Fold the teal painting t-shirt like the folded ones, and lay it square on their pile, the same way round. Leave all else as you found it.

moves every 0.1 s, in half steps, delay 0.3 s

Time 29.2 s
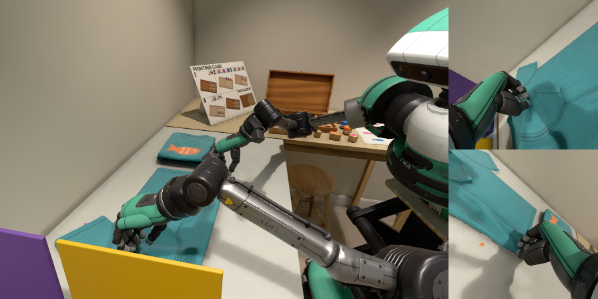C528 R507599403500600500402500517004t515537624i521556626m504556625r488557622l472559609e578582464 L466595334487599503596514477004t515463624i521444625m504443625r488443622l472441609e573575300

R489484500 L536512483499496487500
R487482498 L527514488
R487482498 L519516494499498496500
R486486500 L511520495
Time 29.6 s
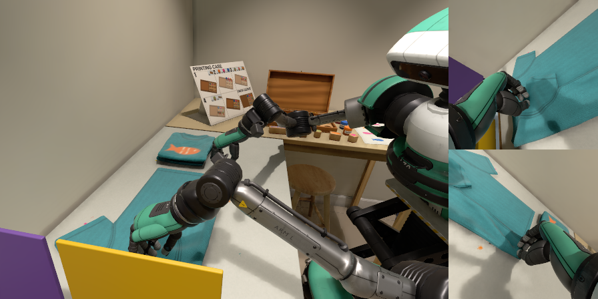C528 R505595403500600500402500517004t515537624i521556626m504556625r488557622l472559609e576580463 L475597329496600501598504482004t515463624i521444625m504443625r488443622l472441609e576577295

R487488501 L507522499
R489490500 L508520500
R490492498 L510514499
R490494498 L513508499
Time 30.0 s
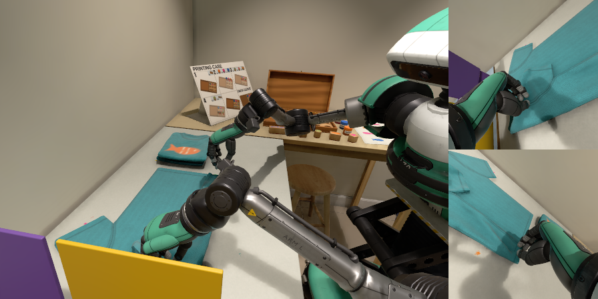C528 R502592403500600500402501517004t515537624i521556626m504556625r488557622l472559609e574578461 L480600327500600500599500483004t515463624i521444625m504443625r488443622l472441609e578579292

R492496500 L516504499
R492496500 L514500498
R492496500 L514500498
R493496501 L516500496
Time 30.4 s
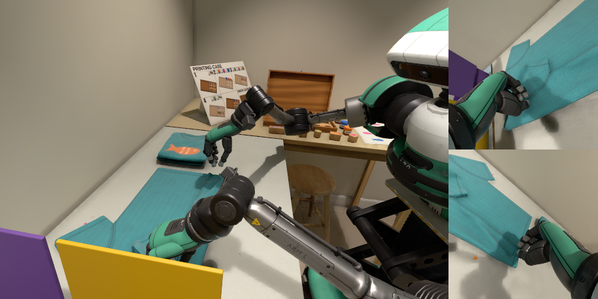C528 R500590402500600500402501517004t515537624i521556626m504556625r488557622l472559609e573577459 L482604327500600500599500483004t515463624i521444625m504443625r488443622l472441609e580582291

R493498501 L516498496
R493498501 L514498498
R493498501 L513500499
R494498500 L513500499
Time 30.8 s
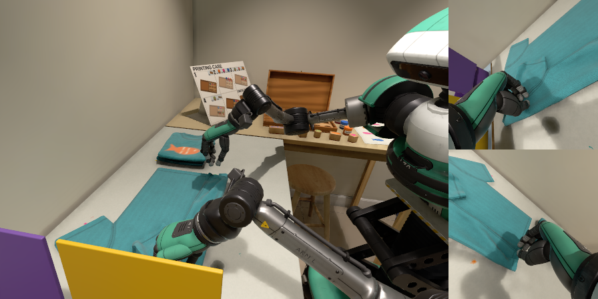C528 R498590403500600500402500517004t515537624i521556626m504556625r488557622l472559609e573576458 L485604326500600500599500483004t515463624i521444625m504443625r488443622l472441609e582583289

R494498500 L511498498
hold
hold
hold
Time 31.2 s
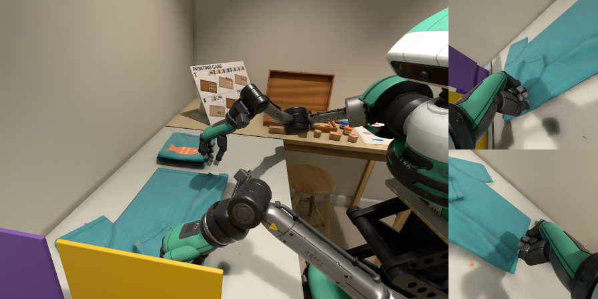C528 R496590403500600500402500517004t515537624i521556626m504556625r488557622l472559609e572575458 L488604326500600500599500483004t515463624i521444625m504443625r488443622l472441609e584584287

hold
L507500499
L511500498
L511498498
L510496499
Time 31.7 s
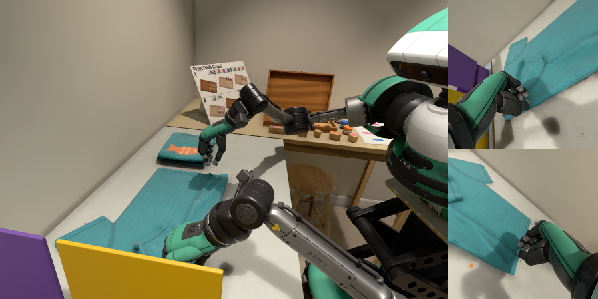C528 R496590403500600500402500517004t515537624i521556626m504556625r488557622l472559609e572575458 L489604326500600500599500483004t515463624i521444625m504443625r488443622l472441609e585584286

L510494499
L508488500
L506484503
L501480507
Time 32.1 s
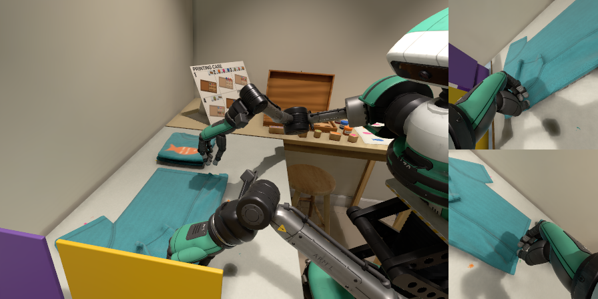C528 R496590403500600500402500517004t515537624i521556626m504556625r488557622l472559609e572575458 L491604325500600500599500483004t515463624i521444625m504443625r488443622l472441609e586585285

L495476510
L491476511
L494486508
hold
